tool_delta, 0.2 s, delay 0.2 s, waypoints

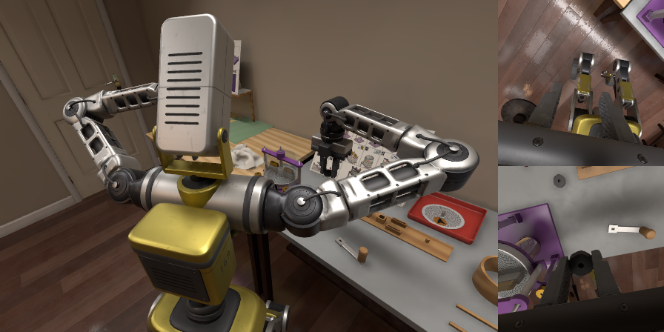R 211 467 660, 0 100 0, 68 0 -73, 28. L -238 381 694, 0 100 0, 94 0 -35, 48. Base. Camera 704, -5 54 84, 100 10 0

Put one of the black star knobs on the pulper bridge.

R484458440500500418490 L501501499 B500500500
